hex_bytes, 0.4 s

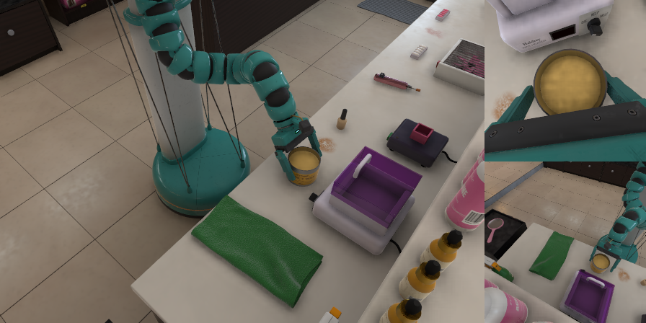R 171 785 661, 40 82 -40, -71 0 -71, 110. Camera 1683, -1 76 65, 100 1 0

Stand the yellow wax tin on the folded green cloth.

800800825800800800000
